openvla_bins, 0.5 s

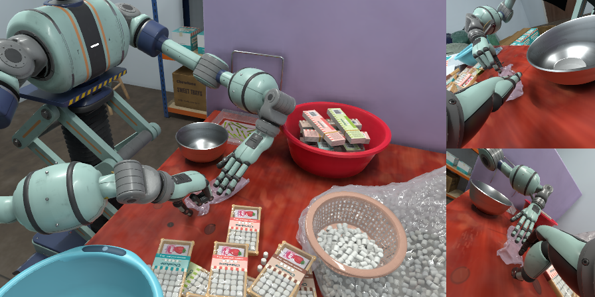R -61 133 801, 22 71 67, 74 -57 35, 17, tips 15 24 124, 15 69 125, 6 44 74, -10 40 66. L 60 74 933, 1 79 62, 72 -43 54, 30, tips 55 -104 75, 26 -144 97, 4 -153 102, -18 -145 97. Camera 575, 0 -83 -55

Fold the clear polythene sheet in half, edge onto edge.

116 111 107 115 121 144 45 128 131 128 128 128 128 128 128 128 128 128 128 128 128 128 128 128 128 71 128 128 128 128 128 128 128 127 127 128 128 128
